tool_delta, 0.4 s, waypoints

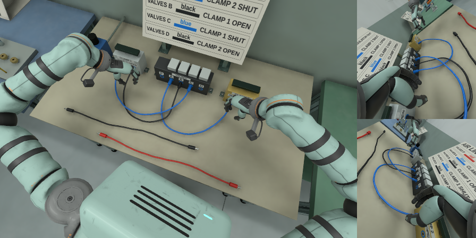R 186 564 244, 0 100 0, -55 0 83, 25, tips 13 21 105, 20 59 105, 5 58 105. L -184 564 371, 0 100 0, -97 0 -26, 25, tips 13 -21 104, 20 -58 105, 6 -58 105. Base. Camera 687, 0 93 37, 100 0 0

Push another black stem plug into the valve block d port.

R589501515501500548499t500500500i500500500m500501500 L492657513499500453501t500500500i500500500m500500500
